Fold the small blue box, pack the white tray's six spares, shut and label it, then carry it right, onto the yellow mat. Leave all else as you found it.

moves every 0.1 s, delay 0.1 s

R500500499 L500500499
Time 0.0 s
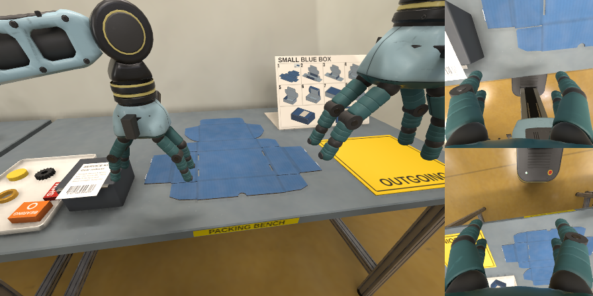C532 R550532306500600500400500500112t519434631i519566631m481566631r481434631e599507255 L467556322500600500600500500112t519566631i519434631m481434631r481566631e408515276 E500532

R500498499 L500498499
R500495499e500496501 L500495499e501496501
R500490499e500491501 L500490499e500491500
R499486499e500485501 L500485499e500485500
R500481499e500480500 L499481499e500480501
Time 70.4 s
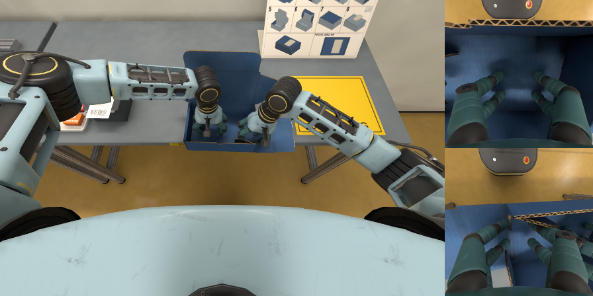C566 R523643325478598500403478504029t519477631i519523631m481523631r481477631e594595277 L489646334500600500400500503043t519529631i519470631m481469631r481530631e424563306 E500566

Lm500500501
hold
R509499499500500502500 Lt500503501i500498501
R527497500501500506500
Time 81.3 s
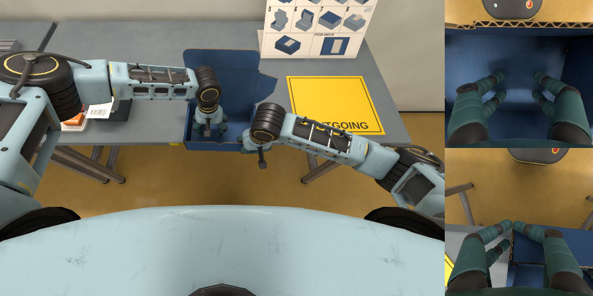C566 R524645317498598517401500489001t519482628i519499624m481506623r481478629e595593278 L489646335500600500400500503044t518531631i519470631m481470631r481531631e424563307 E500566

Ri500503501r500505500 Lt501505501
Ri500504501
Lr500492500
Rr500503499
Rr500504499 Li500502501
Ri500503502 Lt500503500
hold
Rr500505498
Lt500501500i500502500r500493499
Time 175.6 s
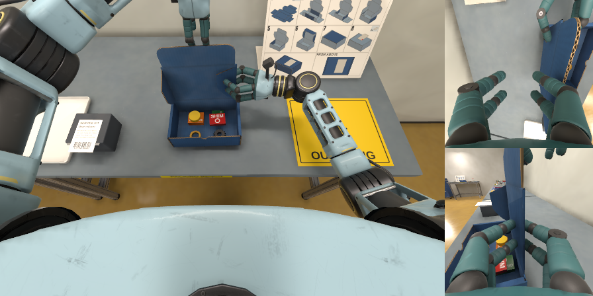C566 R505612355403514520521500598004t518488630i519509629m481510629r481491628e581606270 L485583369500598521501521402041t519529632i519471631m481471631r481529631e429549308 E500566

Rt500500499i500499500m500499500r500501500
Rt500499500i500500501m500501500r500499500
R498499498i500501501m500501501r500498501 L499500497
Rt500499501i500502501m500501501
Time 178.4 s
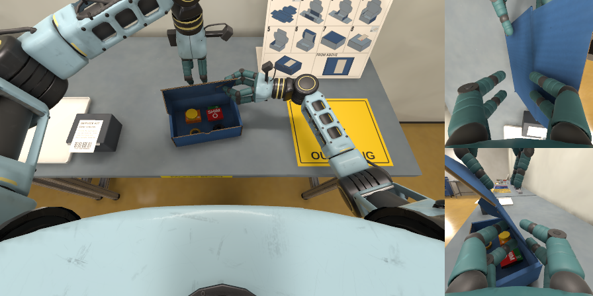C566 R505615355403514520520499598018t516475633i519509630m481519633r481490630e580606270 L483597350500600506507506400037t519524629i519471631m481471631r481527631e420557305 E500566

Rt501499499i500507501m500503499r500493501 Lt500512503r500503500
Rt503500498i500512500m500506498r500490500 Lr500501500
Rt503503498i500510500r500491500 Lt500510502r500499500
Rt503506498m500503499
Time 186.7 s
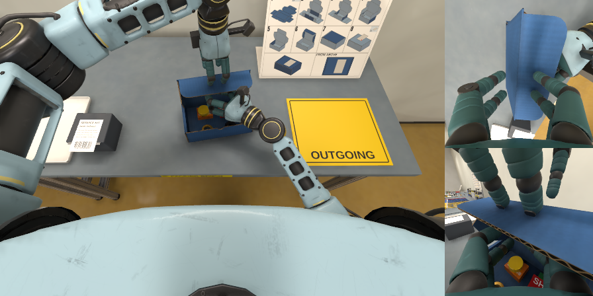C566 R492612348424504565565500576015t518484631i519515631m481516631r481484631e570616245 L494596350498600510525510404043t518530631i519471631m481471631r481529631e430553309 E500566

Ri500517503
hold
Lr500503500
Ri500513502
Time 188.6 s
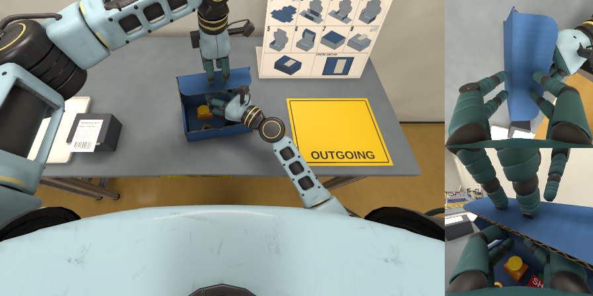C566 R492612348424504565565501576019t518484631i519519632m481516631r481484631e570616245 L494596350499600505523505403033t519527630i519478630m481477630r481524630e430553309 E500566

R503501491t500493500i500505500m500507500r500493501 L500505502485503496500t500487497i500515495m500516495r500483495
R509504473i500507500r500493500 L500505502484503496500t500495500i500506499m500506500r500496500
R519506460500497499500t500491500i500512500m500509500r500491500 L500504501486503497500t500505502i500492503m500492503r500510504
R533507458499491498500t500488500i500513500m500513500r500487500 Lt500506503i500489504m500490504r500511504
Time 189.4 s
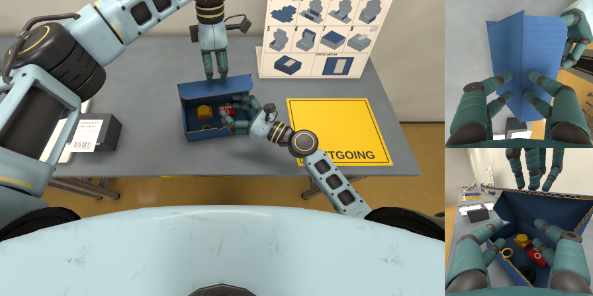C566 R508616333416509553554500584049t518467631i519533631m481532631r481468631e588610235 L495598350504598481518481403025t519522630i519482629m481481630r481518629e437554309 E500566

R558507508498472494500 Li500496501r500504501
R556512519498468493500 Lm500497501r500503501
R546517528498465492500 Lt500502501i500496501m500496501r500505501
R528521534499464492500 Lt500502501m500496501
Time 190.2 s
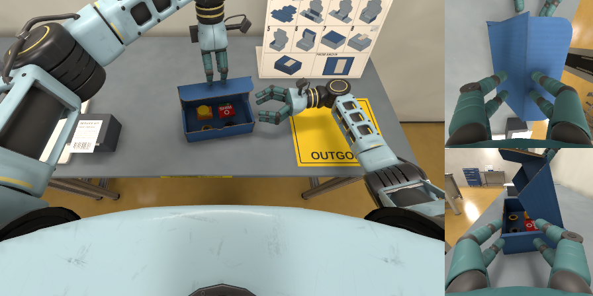C566 R532626343403522493493500600050t518467631i519533631m481533631r481467631e591600270 L495598350504598481518481404036t519527631i519475631m481474631r481527631e437554308 E500566

Lr500499500
R499499499500500499500 Lt500499500
hold
hold
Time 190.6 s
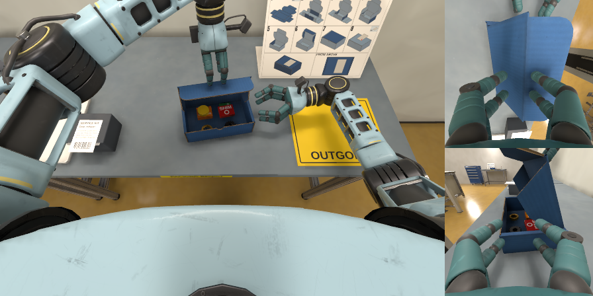C566 R531626344403524492491500600050t518467631i519533631m481533631r481467631e591599273 L495598350504598481518481404036t519527631i519474631m481474631r481526631e437554309 E500566

R490514508500495499500
R483526515501490498500 L498501499
R483524514 L498501500
R489513507500495498500
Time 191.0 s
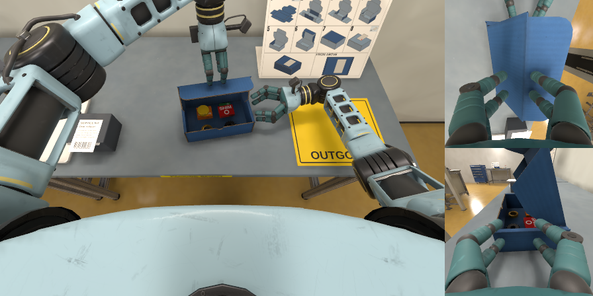C566 R528632347404524485485500599050t518467631i519533631m481533631r481467631e586598279 L495598350504598481518481403036t519526631i519474631m481474631r481526631e437554309 E500566

R495504501500498498500
R499500498
hold
Lr500501500
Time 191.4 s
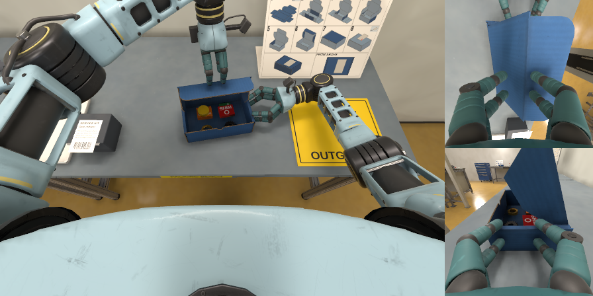C566 R527634348405526482482500598050t518467631i519533631m481533631r481467631e581596284 L494598350504598481518481404035t519526631i519474631m481474631r481526631e437554309 E500566

hold
hold
R498499499
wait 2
R498501498501500497500 L499500496500500500500t500514500i500488500m500488500r500512500
R498504498501500495500 L499500494499500500500t500516500
R498506498501500493500 L500500491498500500500t500516500
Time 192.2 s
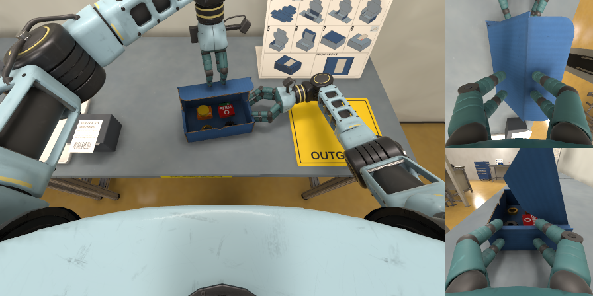C566 R527634348405527483482500598050t518467631i519533631m481533631r481467631e581596284 L494598350504598481518481404047t519532631i519469631m481469631r481531631e437555308 E500566

R498506498501500494500 L500500491498500499500t500510499
R498505498501500495500 L501501491498500499500
L501502492498500499500t500501500i500502500m500502500r500498500
L500503492497500500500t500489500i500513498m500513498r500488499
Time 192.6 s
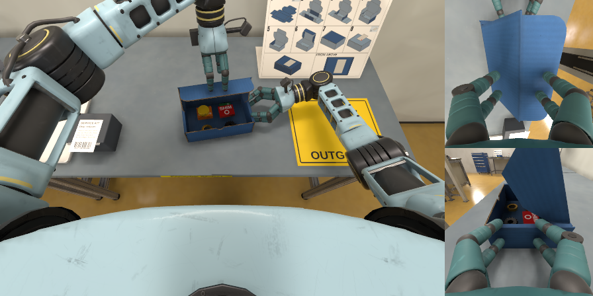C566 R527635348407533483482499598050t519467631i519534631m481533631r481467631e582596284 L495598348504598479518478404066t519545630i519463631m481463631r481537631e436555309 E500566

Ri500499500 L500503492497500500500t500481499i500523495m500523495r500478496
Rt499499500 L500503492t500496500i500496500m500496500r500504500
L501504492498500499500r500511501
L501508492500500500500r500517502
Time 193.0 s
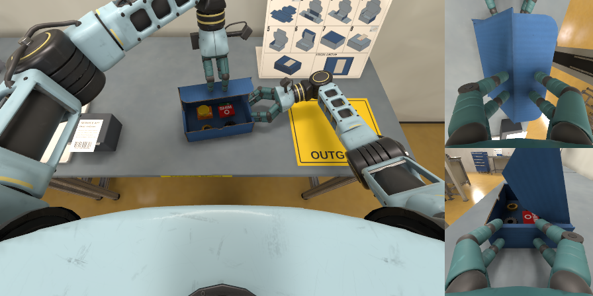C566 R526635348407533483482499598050t519467631i519533631m481533631r481467631e582596284 L495599345504597476518475405045t519534631i519472630m481472630r481528630e436557309 E500566

L501511493503500500500r500513501
Ri500499500 L500514495508500501500r500509500
L500515496511500502500r500504500
Rt498500500 L499516499512500502500r500497500
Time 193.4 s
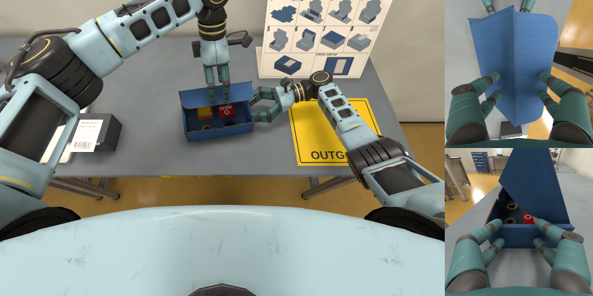C566 R526635348407533483482499598050t519467631i519533631m481533631r481467631e582596284 L496603343504598480518480404060t519539631i519463631m481463631r481543631e434559308 E500566

L499516501512500502500r500495500
L499516504512500502500t500498501r500495500
L498515505511500502500r500494500
Rt498499500 L498513506509500502500t500497501r500494500
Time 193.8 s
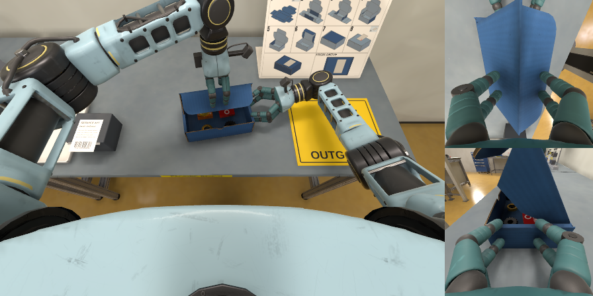C566 R526635349407533483482499598050t519467631i519533631m481533631r481467631e582596284 L496608344501600494518494402061t519540631i519462631m481462631r481542631e430561308 E500566

L499510505507500501500r500494500
L499506504t500497500r500494500
Lt500497500
L499502502r500495500
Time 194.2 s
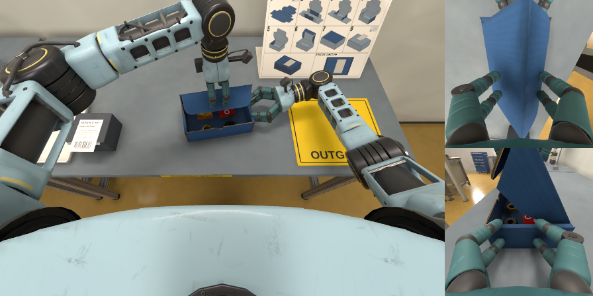C566 R527635349407533483482500598050t519467631i519533631m481533631r481467631e582596285 L496611345500600501518501402060t519538631i519462631m481462631r481539631e429562307 E500566

hold
hold
Ri500498500
hold
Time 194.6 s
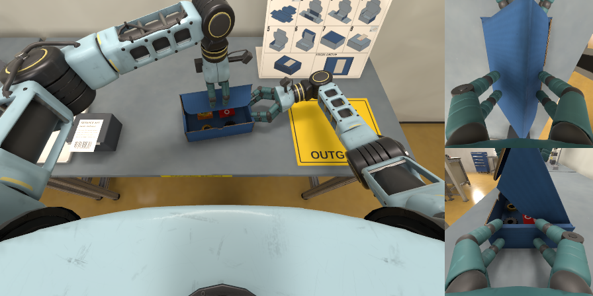C566 R526635349407533483482500598050t519467631i519533631m481533631r481467631e582596285 L495611345500600501518501402059t519538631i519462631m481462631r481538631e429562307 E500566

L499502500502500501500t500499500i500505500m500505500r500499500
Rm500499499 L500504497506500502500t500500499
L501506493510500502500i500505500m500505500r500500499
L501507490513500502500i500505500m500505500e492498499
Rm500501500 L502508488514500502500t500496501r500495500e491500498
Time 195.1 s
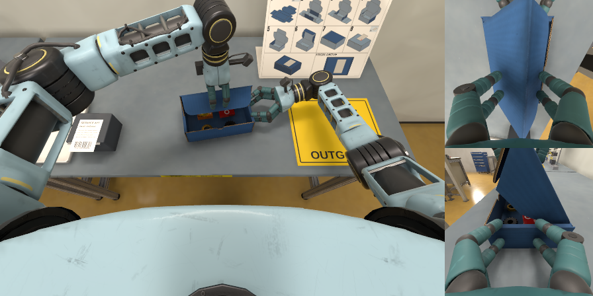C566 R526635349407533483482500598050t519467631i519533631m481532631r481467631e582596284 L496612344499600507518507402055t519538631i519467631m481467631r481539631e428562307 E500566

Rt498499500r500500499 L502510487514499503500t500493500i500508499m500508499r500490500
L502512487514499503500t500493500i500508499m500508499r500489500
L502513489513500503500t500493499i500508498m500508498r500490499
L501514491512500502500t500494499r500492499
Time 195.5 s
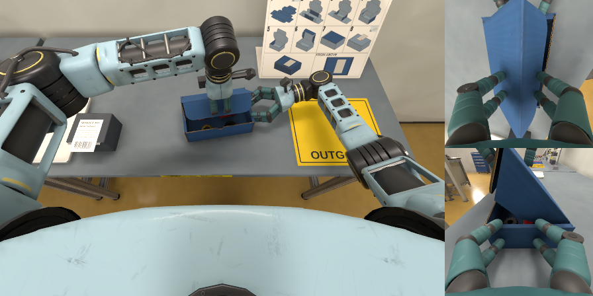C566 R526635349407533483482500598050t519467631i519533631m481533631r481467631e582596285 L496615340496597523518523404045t519534631i519472631m481472631r481534631e425562307 E500566

Rr500500501 L501513492510500502500i500507499m500507499
L501510494507500501500t500496500
Lm500507499
L500503498
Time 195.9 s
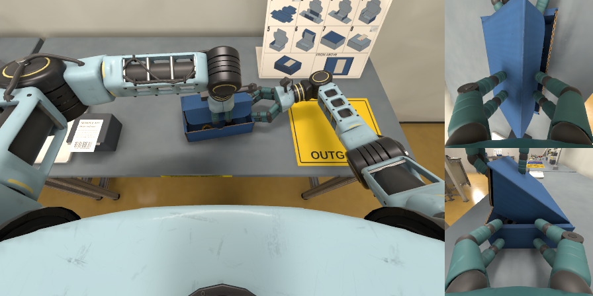C566 R526635348407533483482500598050t519467631i519533631m481533631r481467631e582596284 L497619338494594535517535408042t519531630i519474630m481473630r481531631e425564306 E500566

hold
L500501499500500500500
hold
Rt498500501 L500501499
L500506497503500500500
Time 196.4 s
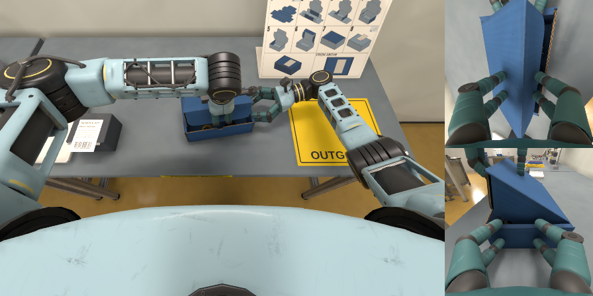C566 R526635348407533483482500598050t519467631i519533631m481533631r481467631e582596284 L497619337494593536517537409041t519531631i519474631m481474631r481531631e425565306 E500566

L500511495505500501500
L500514495502500500500
R500505498 L500513496496500499500
R503498499 L500511498491500498500
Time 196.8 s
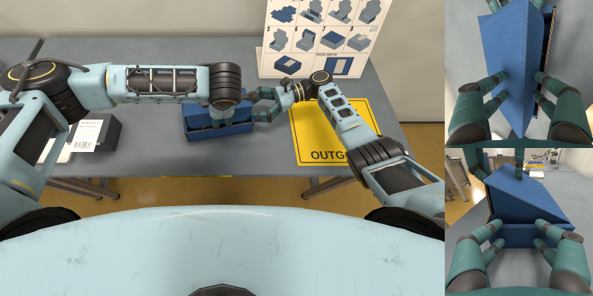C566 R526635348407533483482500598050t519467632i519533631m481533631r481467631e582596285 L497622336493592539517540410041t519531631i519474631m481474630r481531631e425566306 E500566

R508490500 L500509499488500498500i500504499m500504499r500496499
R513484501t498499500 L500508501487500498500t500499500i500501500m500501500r500498500
R517482502t500500499i500501500 L499507501487500498500t500501500i500498500m500498500r500501500
R516486502t501500499i500501500 L499507501487500497500t500501500i500497501m500497501
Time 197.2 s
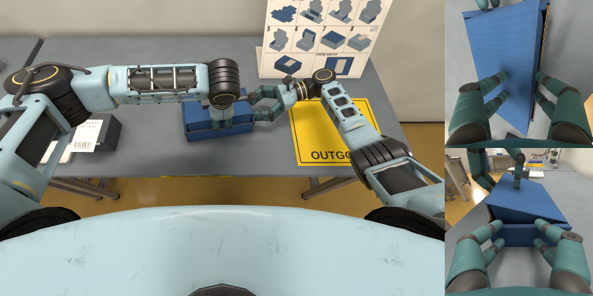C566 R529633348408534483482500598049t517467632i519532631m481533631r481467631e584596283 L497625335495596529517529406040t519532631i519476630m481476630r481532631e425568305 E500566

R513491502t502500500 L499507501486500497500e502501500
L499508500486500497500
Rt501500500 L500508498487500498500
R500499499 L500508496489500498500t500499500m500499500
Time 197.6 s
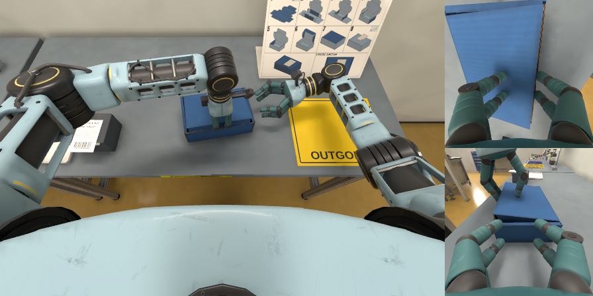C566 R533629349408534483482500598050t518467631i519533631m481533631r481467631e586594283 L497627335498599513518514403044t519534631i519474631m481474631r481534631e425568304 E500566

L500506496492500498500i500499500m500499500
L500504496495500499500t500498500r500498500
hold
hold
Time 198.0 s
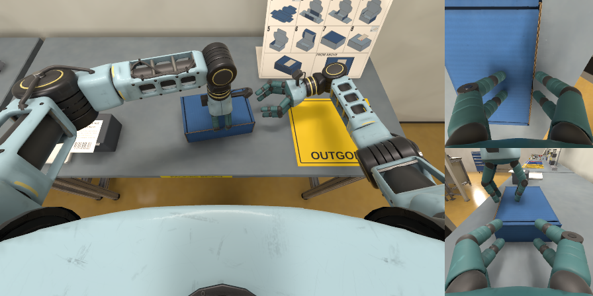C566 R534629349408534483482500598050t519467631i519533631m481533631r481467631e587594283 L497630334500600503518503402045t519533631i519472631m481472631r481532631e426570304 E500566

Lm500501500
Li500502500
Li500503500
L498492499502500500500t500489500i500510500m500510500r500490500
L496473499508500501500t500488500i500511500r500489500
L484461503519500503500t500489500i500505500m500504500r500489500
